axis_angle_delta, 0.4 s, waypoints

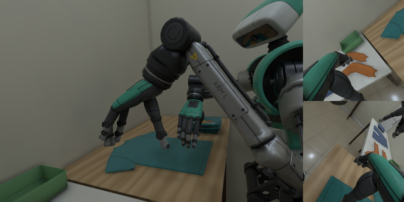R 326 142 924, 4 3 -100, 0 100 3, 96, tips 15 -12 123, 21 106 124, 4 106 125, -13 107 122, -28 104 102. L 389 438 1019, 0 0 -100, -100 0 0, 96, tips 15 12 123, 21 -106 124, 4 -106 125, -13 -107 122, -28 -104 102. Base. Camera 205 773 1160, 40 -90 -15, -92 -40 -6

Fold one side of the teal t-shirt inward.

right position: -0.9 -0.5 -0.2; rotation: -0.54 0.84 0.00 2.8; thumb: 0.0 0.0 0.0; index: 0.0 0.0 0.0; middle: 0.0 0.0 0.0; ring: 0.0 0.0 0.0; little: 0.0 0.0 0.0
left position: 0.0 0.0 0.0
base: 0.0 0.0 0.0
